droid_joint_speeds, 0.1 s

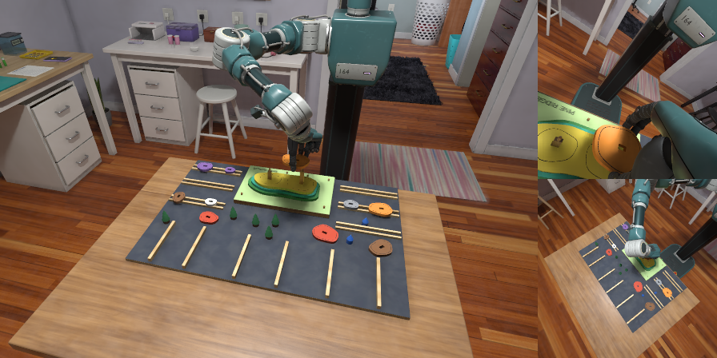R joints 96 34 -106 81 129 -98 -120, 482 -117 132, -1 -1 -100, -97 25 0, 57, tips 15 11 124, 24 83 126, 6 83 125, -10 43 56, -22 41 51. Torso joints 613. Camera 1282 -31 667, -78 -17 -60, -21 98 0

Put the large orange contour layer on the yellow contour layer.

[-0.04, -0.12, -0.04, -0.02, -0.02, 0.04, -0.08, 0.56, 0.000, 0.000, 0.000, 0.000, 0.000, 0.000, 0.000, 0.000, 0.000, 0.000, 0.000, 0.000, 0.000, 0.000, 0.000, -0.001]
